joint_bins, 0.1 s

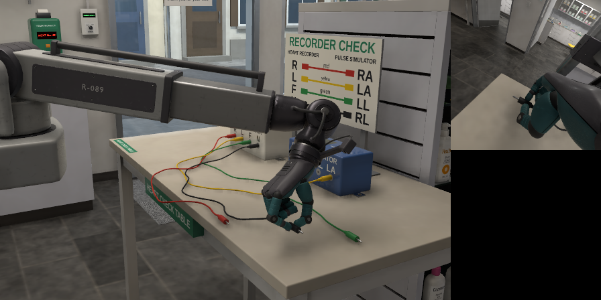R joints 34 82 176 -33 -105 147, 476 -438 875, 1 -26 -96, -100 -3 0, 0, tips 18 36 103, 19 59 104, 6 33 77, -8 29 70, -16 30 61. Torso joints 655. Base. Camera -12 -1136 1270, 43 86 -27, 89 -45 0

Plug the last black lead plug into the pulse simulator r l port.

128 128 127 128 128 128 0 128 128 128 128 128 128 128 128 128 127 128 127 128 128 128 128 128 128 128
